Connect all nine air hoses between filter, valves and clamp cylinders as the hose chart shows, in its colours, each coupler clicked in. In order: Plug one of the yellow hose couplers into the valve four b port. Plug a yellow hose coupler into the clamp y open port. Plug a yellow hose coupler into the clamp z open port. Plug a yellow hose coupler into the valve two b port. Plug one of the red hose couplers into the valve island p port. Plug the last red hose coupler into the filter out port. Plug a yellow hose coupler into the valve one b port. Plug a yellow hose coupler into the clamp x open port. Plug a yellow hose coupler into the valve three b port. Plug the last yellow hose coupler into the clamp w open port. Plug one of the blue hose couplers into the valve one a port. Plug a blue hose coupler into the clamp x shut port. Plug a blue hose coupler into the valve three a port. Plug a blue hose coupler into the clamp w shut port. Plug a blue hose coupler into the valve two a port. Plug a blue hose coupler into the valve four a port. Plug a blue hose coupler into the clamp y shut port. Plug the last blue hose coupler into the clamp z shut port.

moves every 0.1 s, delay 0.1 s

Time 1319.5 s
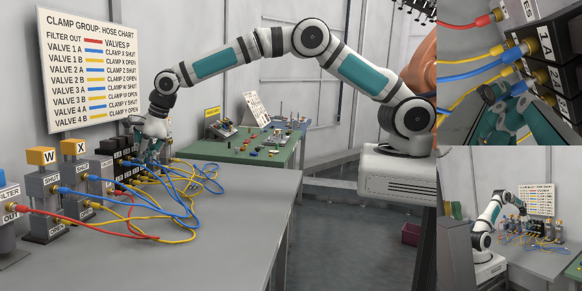C512 R440565499465593511512493599016t500490649i480506593m517523647r493508648l512504624e560476488

R498498502
hold
hold
hold
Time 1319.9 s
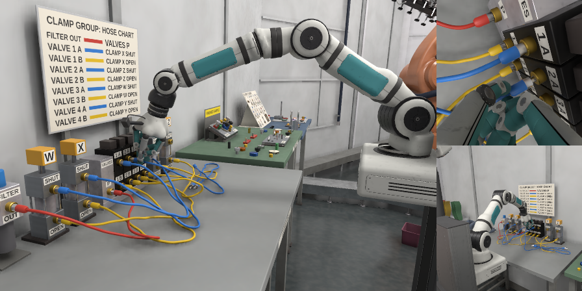C512 R440564499466593511512493599017t500490649i480506593m517523647r492507648l512504624e559477488

R498499502
R497499502
R496499502
R496498503
R496498503
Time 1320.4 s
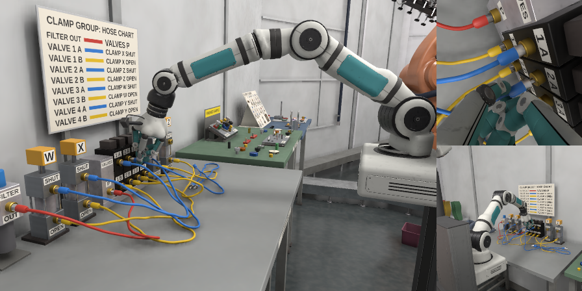C512 R439564499466593511512493599018t500489649i480506593m517523647r490506648l512504624e559478488

R495499504r509498496
R495499504r514496494
R495499504r519495491
Rr520493489
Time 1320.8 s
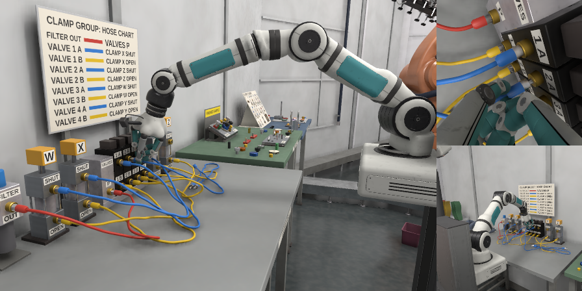C512 R439564499466594510512493599018t500489650i480506593m517523647r491507647l512504624e558479488

Rr520493489
Rr520493489
Rr520493489
Rt500506496r507496496
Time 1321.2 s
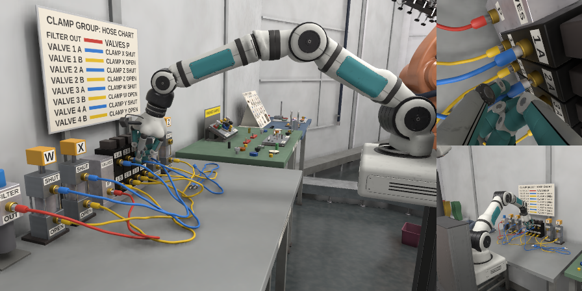C512 R439564499466594510512493599017t500488650i480506593m517523647r492506647l512504624e558479488

Rt500505497r511494493
Rt500504497r515491490
Rt500507496r519492489
Rt500509495r520493489
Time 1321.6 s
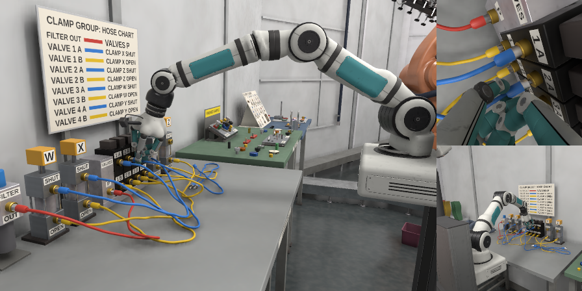C512 R439564500466593510512493599018t500487649i480506593m517523647r492505646l512504624e558479488

Rt500513493r520493489
hold
hold
hold
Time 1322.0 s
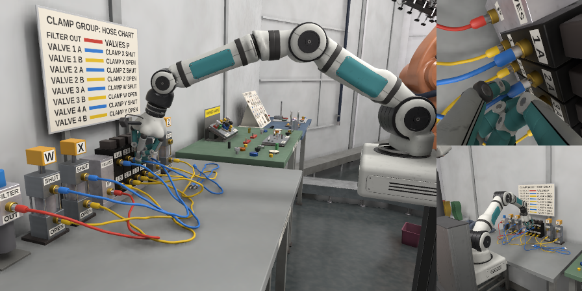C512 R439564500466593510512493599017t500488649i480506593m517523647r493506646l512504624e558479488

hold
R495498503
R495498504
R494499504
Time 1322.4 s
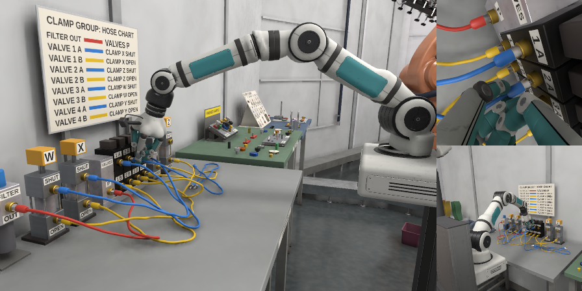C512 R438564500466594510512493599017t500488649i480506593m517523647r493506646l512504624e558479488

R494499504
hold
hold
R496499503
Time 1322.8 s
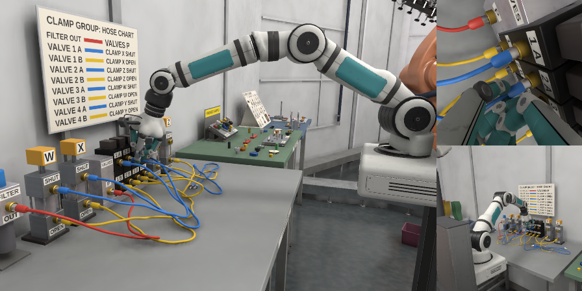C512 R438564500466593511512493599017t500488649i480506593m517523647r493506646l512504624e557480488

R497499503
R499498502
R500498502
R502499501
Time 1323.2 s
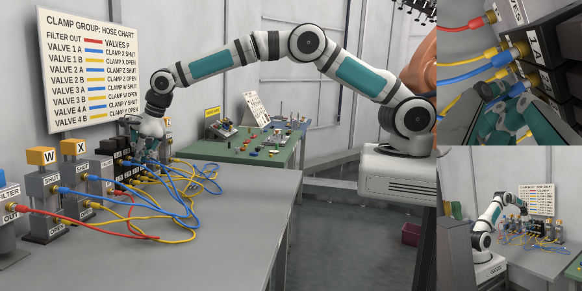C512 R438564500466593511512493599016t500489648i480506593m517523647r494507646l512504624e558479488

R503498501
R503498501
R504499500t500512493r503494497
R506499500t500514491r504491495
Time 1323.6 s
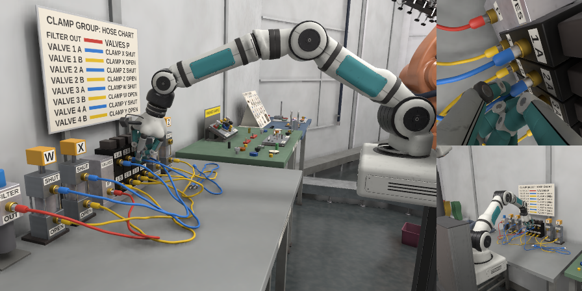C512 R439564500465593511512493599015t500490648i480506593m517523647r496507646l512504624e559478488

R507499499t500516490r505488493
R508499499t500518489r507485490
Rt500520488r504490494
R507499499t500521487r502494497
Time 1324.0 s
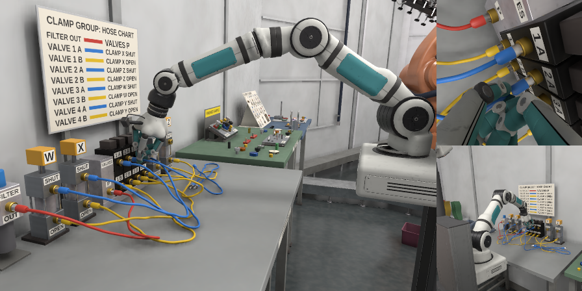C512 R439564500464593511512493599014t500491648i480506593m517523647r496507646l512504624e560476488

Rr502495498
Rt500516490
Rt500508494r501494497
Rt500505495
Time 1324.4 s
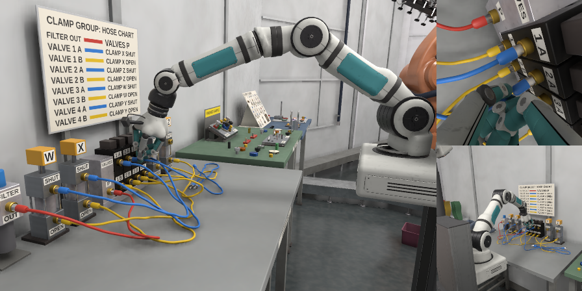C512 R440564499464593511512493599014t500493648i480506593m517523647r497510647l512504624e560475488

Rt500502498r493504501
Rt500488502r492504501
Rt500490501r493502500
Rt500492501
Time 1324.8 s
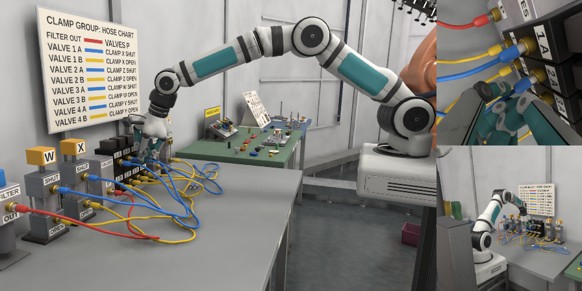C512 R441564499465593511512493599024t500484648i480506593m517523647r491513647l512504624e561475488

Rt500501498
Rt500504496
Rt500503497
Rt500500499
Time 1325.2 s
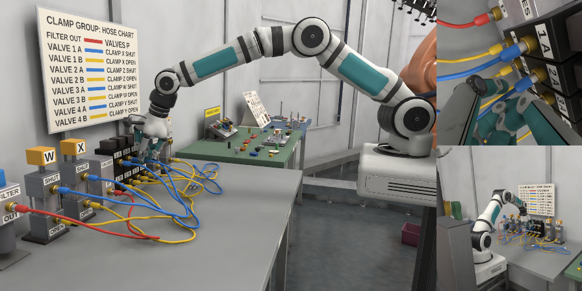C512 R441564499465593511512493599022t500486645i480506593m517523647r491513647l512504624e560475488

Rt500498502
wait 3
R502497500
R502495500
R503492500
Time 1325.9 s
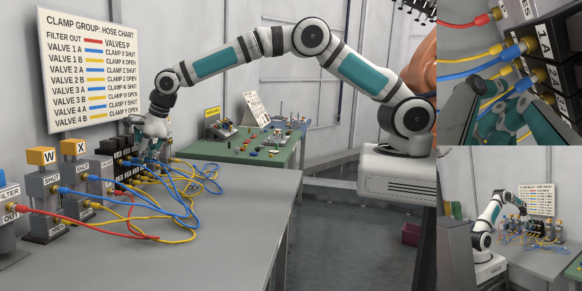C512 R441564499465593511512493599024t500484647i480506593m517523647r491513647l512504624e560475488

R504489500
R505487500
R506486499
R508485500
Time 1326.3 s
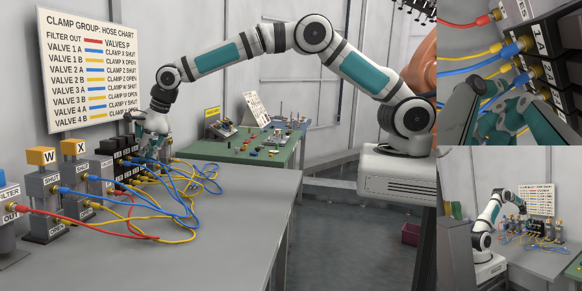C512 R442559499465593511512493599024t500484647i480506593m517523647r491513647l512504624e563472487

R511485501
R515485502
R517485504500501500500
R517489510500502500500
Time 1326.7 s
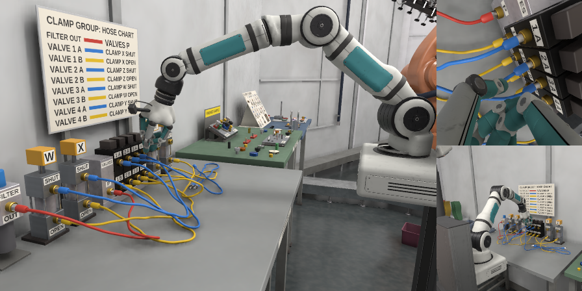C512 R447553499465593511512493599024t500484647i480506593m517523647r491513647l512504624e568466487

R516494517500504500500
R515499525500506500500
R514501532500507500500
R515503535500508500500
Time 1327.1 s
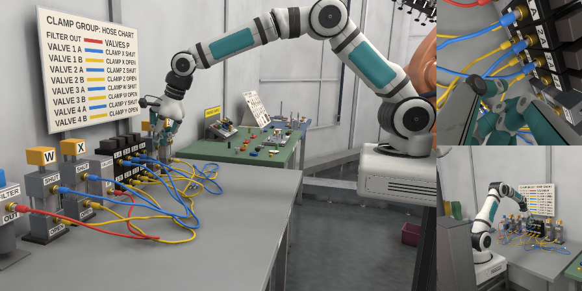C512 R454552508466593513520493598024t500484647i480506593m517523647r491513647l512504624e572462490

R515503535501508500500
R516504534501508500500
R517505533500508500500
R518505534500508500500
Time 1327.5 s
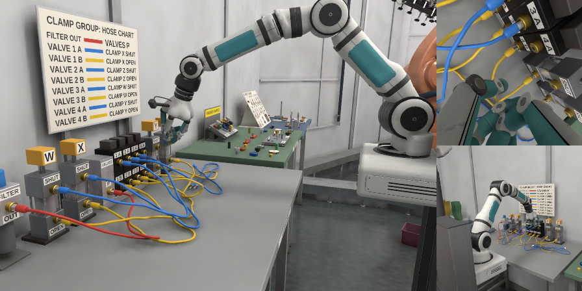C512 R460554523468593518531493595024t500484647i480506593m517523647r491513647l512504624e575460495

R519504534501508500500
R521504533501508500500
R522505532500508500500
R520506532500509501500
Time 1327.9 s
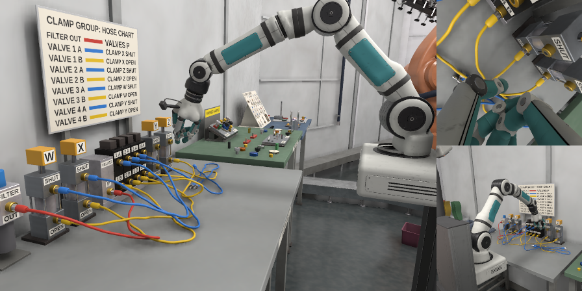C512 R468557538470593522542492590024t500484647i480506593m517523647r491513647l512504624e579459499

R517507532500509501500
R513511531500509500500
R507514531500509499500
R504517531500510500500
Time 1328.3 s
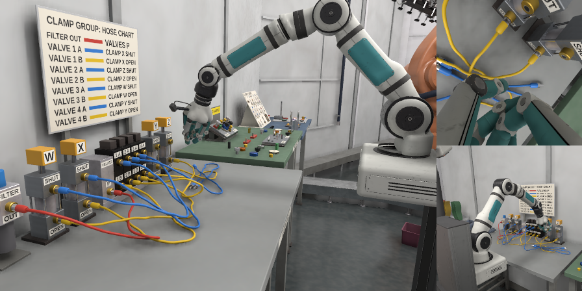C512 R475561552473593526555493584024t500484647i480506593m517523647r491513647l512504624e578460504

R504519532501510500500
R505519532501510500500
R506519532500510500500
R506519530500509500500
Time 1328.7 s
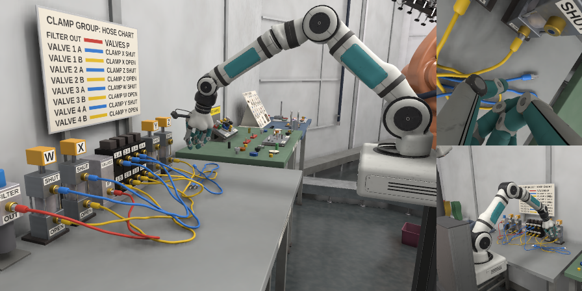C512 R476569564477593529565492575024t500484647i480506593m517523647r491513647l512504624e574465509

R506519527500508501500
R504517520501506501500
R502514514501504500500
R500513508
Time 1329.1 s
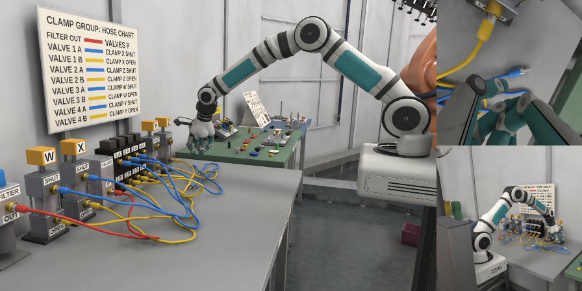C512 R478578576481593532574493566024t500484647i480506593m517523647r491513647l512504624e570472515

R499512505
R498510504
R499509504
R500507503
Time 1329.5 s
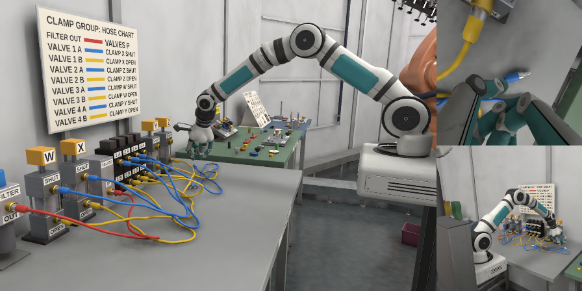C512 R477584579481593532575492566024t500484647i480506593m517523647r491513647l512504624e568476517

R500505502
hold
R501499501
hold
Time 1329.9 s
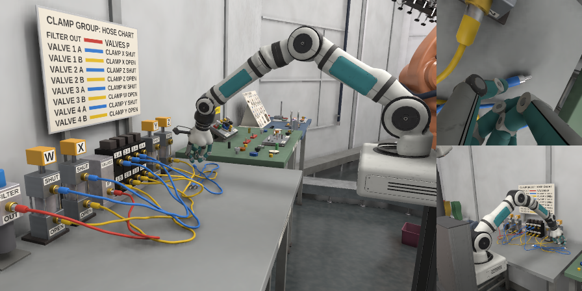C512 R477586579481593533575492566024t500484647i480506593m517523647r491513647l512504624e567477518

hold
R501501500501500501500
R501502499
R501504499502501502500
R502506500503502503500
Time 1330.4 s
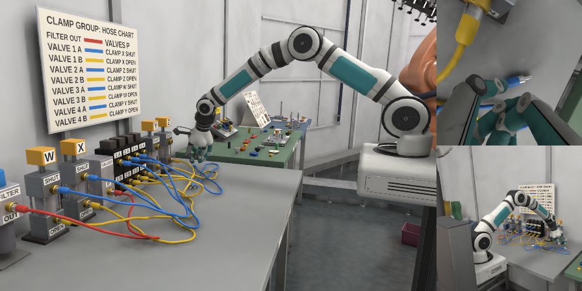C512 R476586579480592534575492566024t500484647i480506593m517523647r491513647l512504624e567477517

R502507499504502503500
R501507499504502503500
R501507499503501503500
R501506499502501502500
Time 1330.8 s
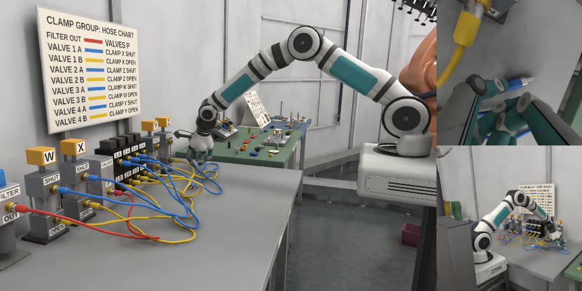C512 R477590579477589539577492563024t500484647i480506593m517523647r491513647l512504624e567477516

R501504499
R501503500
R502503501
R502503501
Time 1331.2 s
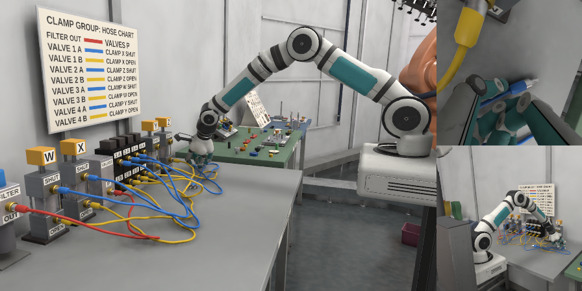C512 R476592579477588541578492562024t500484647i480506593m517523647r491513647l512504624e566478516

R502503500
hold
R501501500r499501501
Rr497502501
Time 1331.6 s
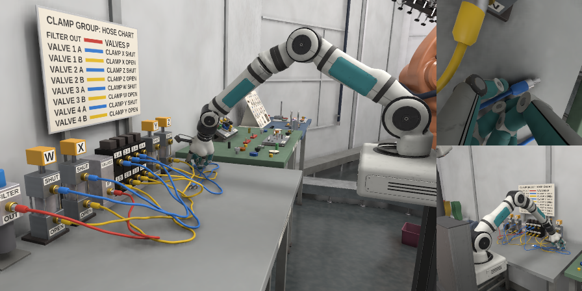C512 R477593579477588541578492562023t500484647i480506593m517523647r492512646l512504624e566478517

Rt500500499r496503502
Rt500500498r494503502
Rr493503503
R501501500t500499500r492504503
hold
R501502500t500500502r492504504
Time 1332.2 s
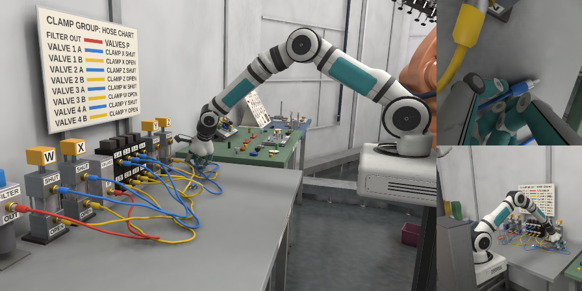C512 R476593579476588541578492562025t500484647i480506593m517523647r491514646l512504624e566478517

Rt500500501r491503504
hold
Rr491502504
hold
R501503500500500501500
Rr491502503
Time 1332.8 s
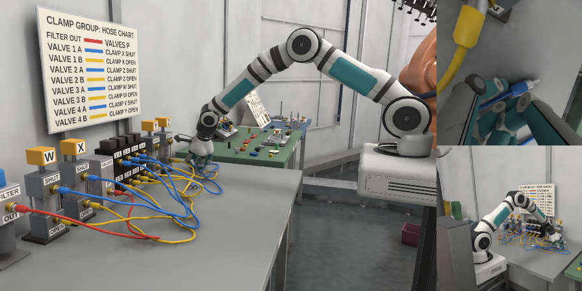C512 R476593579476588541578492562025t500484647i480506593m517523647r490513647l512504624e566478517

Rr491502502
Rt500508500r495501501
Rr503492499
hold
hold
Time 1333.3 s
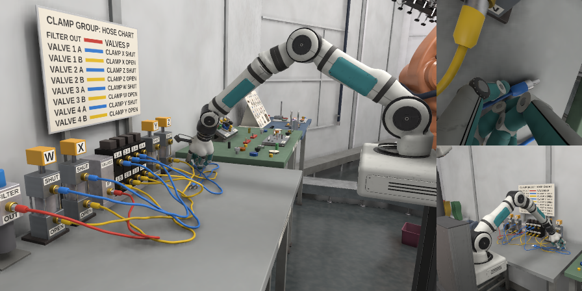C512 R476593579476588541578492562018t500490647i480506593m517523647r493510646l512504624e566479517

Rt500502500r500495500
Rt500502499r501495499
Rr501494499
Rt500505496r502494499
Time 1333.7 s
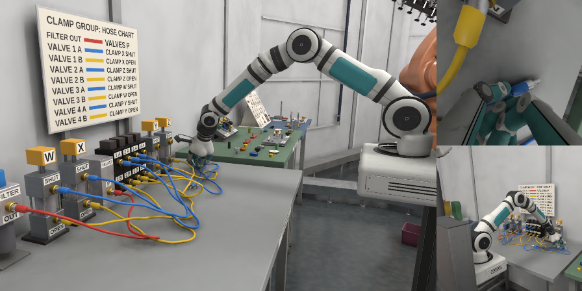C512 R476593579476588541578492562015t500490648i480506593m517523647r494507647l512504624e566478517

Rt500509494
Rt500511493r502495499
Rt500513492r502495498
Rt500515491r502494498
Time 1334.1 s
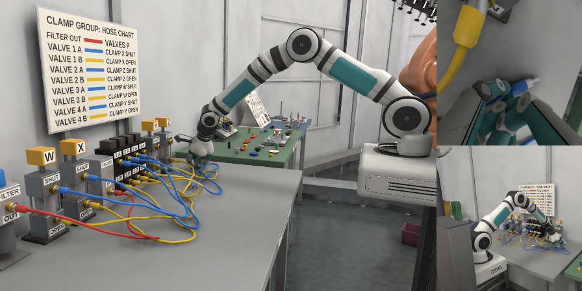C512 R476593579476588541578493562015t500489648i480506593m517523647r495504647l512504624e566478517

hold
hold
R502501500
R502499500
R502497499t500507496
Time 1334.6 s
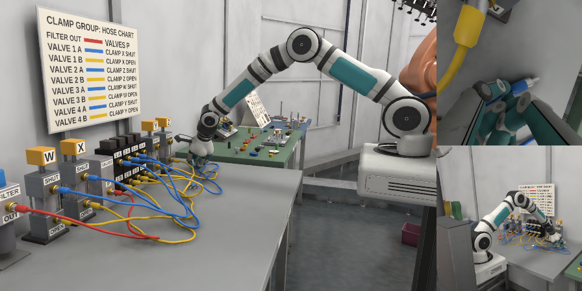C512 R476593579476588541578493562015t500489648i480506593m517523647r495504647l512504624e566478517

R502495499t500511493r502494498
R502493499t500509495
R502493500t500506497
R502494500t500506497
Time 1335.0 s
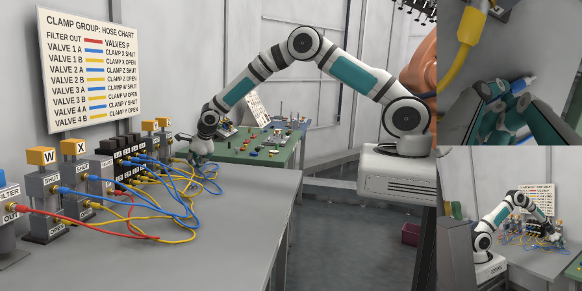C512 R477591578476588541578492562015t500487649i480506593m517523647r495503648l512504624e567477516

R502495499
hold
R501498500
hold
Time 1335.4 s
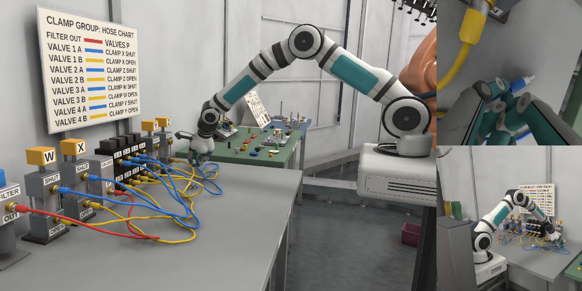C512 R477590578476588541578492562016t500486649i480506593m517523647r495503648l512504624e567476516

hold
hold
R502498500
R504497499499499500500
R506495498499498500500
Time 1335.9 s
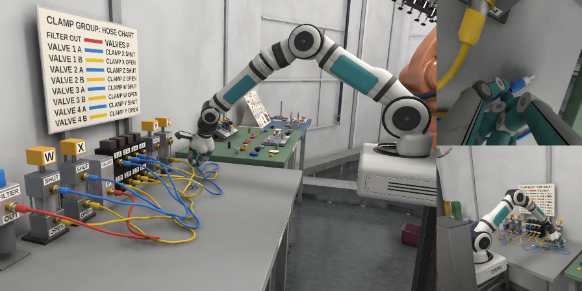C512 R477589578476588541578493562016t500486649i480506593m517523647r495503648l512504624e568475516

R507493496499497500500
R509493494499496499500
R512495492499494499500
R513497491500491499500
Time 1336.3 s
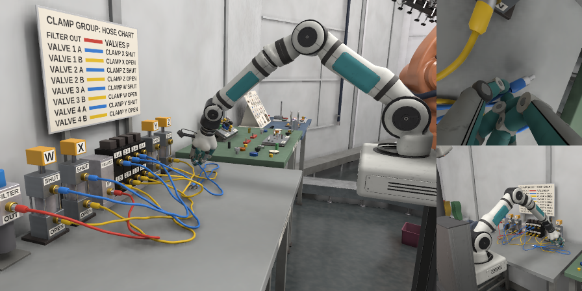C512 R480587576475589538574493567016t500486649i480506593m517523647r495503648l512504624e571471515

R514498490500490499500
R514498490500490499500t500507496
R514498490500489499500
R514498490500489499500
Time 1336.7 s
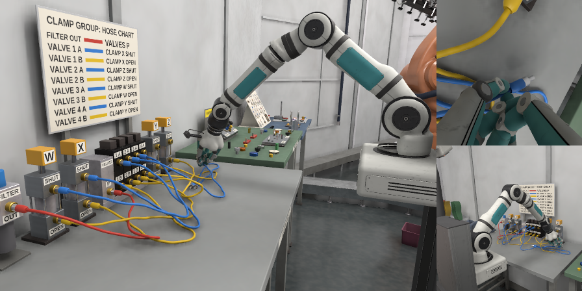C512 R486587571470589534563492577016t500486649i480506593m517523647r495503648l512504624e576466513

R514497490500490499500
R513498490500490499500
R512499490500490499500
R510500490500489499500
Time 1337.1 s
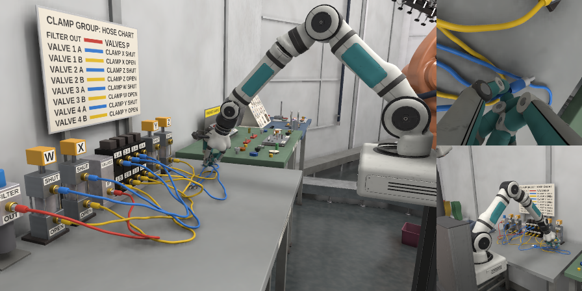C512 R491586567467590530552490585016t500486649i480506593m517523647r495502648l512504624e579462512

R509499490500489499500
R510499489500490499500
R510499489501490499500
R509499489501489499500
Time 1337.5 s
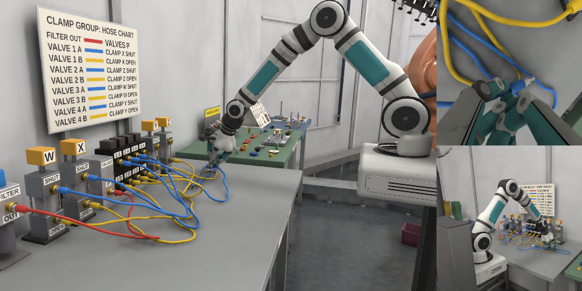C512 R495586561464590524535489593016t500486649i480506593m517523647r495502648l512504624e583459511

R509499489500489499500
R509499490500490499500
R509500490500490499500
R507500489500489499500r503495497
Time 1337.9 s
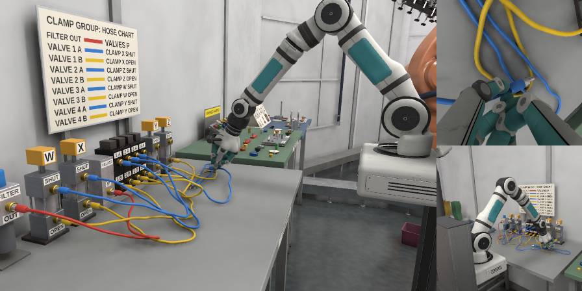C512 R498586557462590520522488597016t500486649i480506593m517523647r495502648l512504624e585457510

R505500489500489499500
R504500489500490499500
R504500489499490500500
R504500489499490500500
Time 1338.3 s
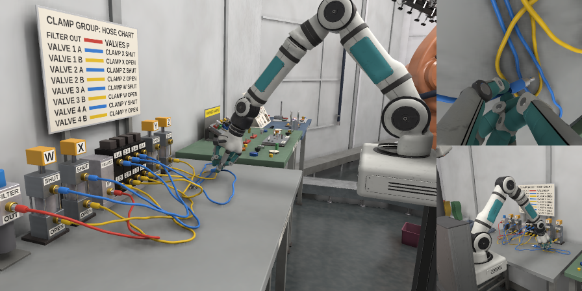C512 R500587551460591513504487599016t500486649i480506593m517523647r495502648l512504624e587456509

R504500490500491499500
R503500492500493499500
R502500495500495500500
R502499497
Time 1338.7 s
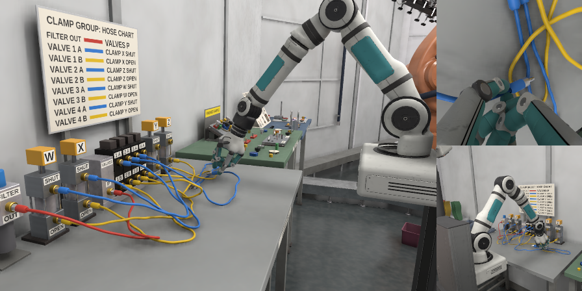C512 R501587547460591508492488599016t500486649i480506593m517523647r495502648l512504624e587455509

hold
hold
hold
hold
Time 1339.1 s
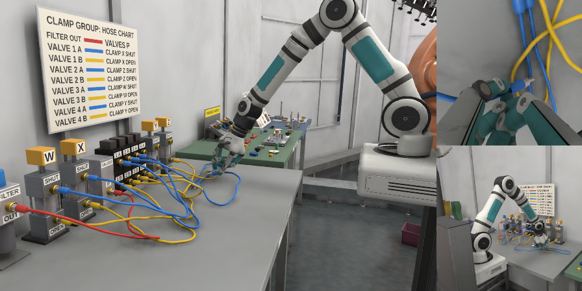C512 R501587547460591508491488599016t500486649i480506593m517523647r495502648l512504624e587455508

hold
R501501501
R501502501
R501503500
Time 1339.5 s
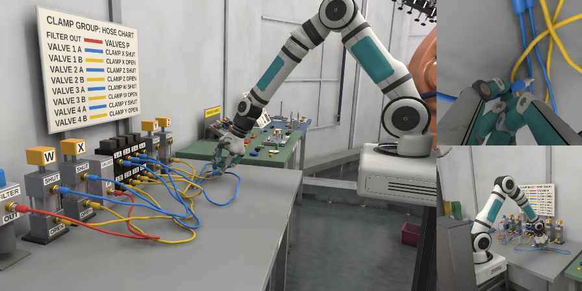C512 R501588547460591508491488599016t500486649i480506593m517523647r495502648l512504624e587456509

R501503500
R501503500
R501502501
R501502501
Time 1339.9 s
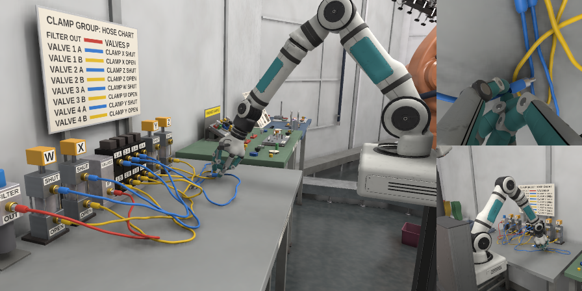C512 R501590547460591508491488599016t500486649i480506593m517523647r495502648l512504624e586456509

R501502501
R501501500
hold
hold
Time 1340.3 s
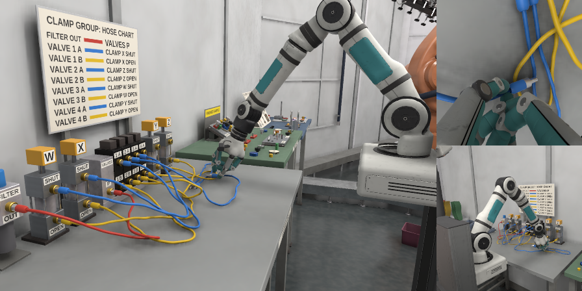C512 R501590547460591508491488599016t500486649i480506593m517523647r495502648l512504624e585457510

hold
Rt500495500r498508502
hold
Rt500497499r498508502
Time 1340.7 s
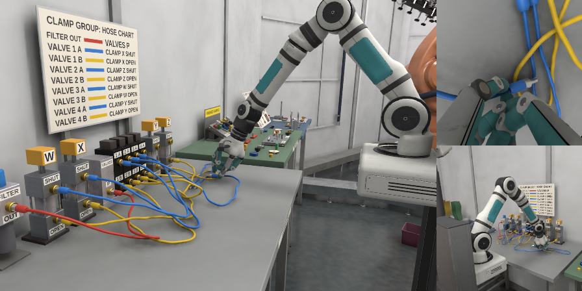C512 R501590547460591508491488599020t500483649i480506593m517523647r494507649l512504624e585457510

Rt500501497r496507501
Rt500503497r495507501
Rt500504497r495507501
Rr498503499
